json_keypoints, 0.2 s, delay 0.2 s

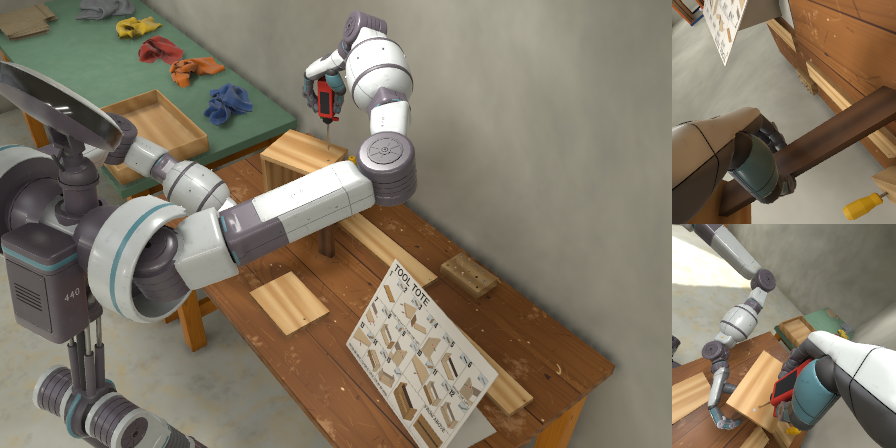R 727 -171 553, 1 -5 -100, 0 100 -5, 35, tips 13 29 152, 30 82 154, 6 87 154. L 723 -151 220, 100 -5 0, 5 100 0, 43, tips 22 -31 153, 30 -95 154, 6 -95 154. Base. Camera -608 -969 1500, 65 38 -66, 49 -87 -1
{"right": {"points": [725.5, -164.9, 672.4, 727.1, -198.3, 553.9, 726.9, -143.1, 551.2], "thumb": [13.4, 29.0, 152.1], "index": [29.9, 82.2, 153.6], "middle": [6.4, 87.2, 154.5]}, "left": {"points": [603.5, -145.3, 219.7, 724.9, -119.8, 220.2, 721.7, -182.9, 220.1], "thumb": [21.6, -31.5, 152.9], "index": [30.1, -94.7, 154.5], "middle": [6.1, -95.4, 154.2]}, "base": [0.0, 0.0, 0.000]}

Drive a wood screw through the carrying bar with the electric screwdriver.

{"right": {"points": [726.2, -164.9, 670.3, 727.6, -190.7, 551.4, 727.4, -150.8, 549.5], "thumb": [21.0, 76.9, 133.2], "index": [29.2, 53.8, 142.4], "middle": [6.0, 70.0, 148.9]}, "left": {"points": [603.2, -145.5, 217.4, 724.3, -127.2, 217.6, 721.9, -175.3, 217.5], "thumb": [27.7, -77.6, 133.8], "index": [29.4, -62.1, 146.2], "middle": [6.7, -78.1, 150.0]}}
